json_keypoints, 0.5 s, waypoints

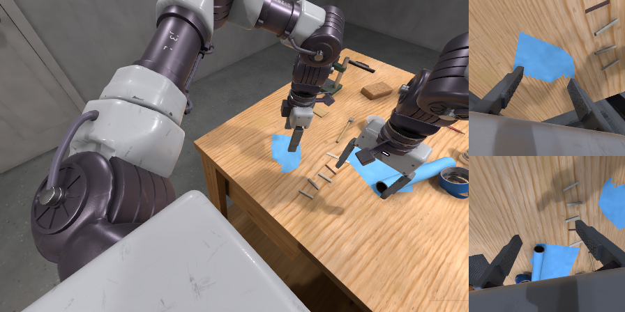R 511 50 127, 0 0 -100, 0 100 0, 104. L 531 270 77, 0 0 -100, -71 -71 0, 84. Camera 107 58 555, 41 45 -79, 74 -67 0
{"right": {"points": [511.5, 50.6, 246.6, 511.3, -11.7, 126.7, 511.2, 112.3, 126.4]}, "left": {"points": [531.1, 270.5, 196.9, 493.7, 233.3, 77.2, 567.6, 307.0, 76.7]}}

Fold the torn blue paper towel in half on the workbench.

{"right": {"points": [511.5, 50.7, 246.7, 511.4, -11.5, 126.8, 511.3, 112.5, 126.6]}, "left": {"points": [530.9, 268.4, 157.1, 511.8, 250.0, 37.2, 548.8, 286.4, 37.0]}}
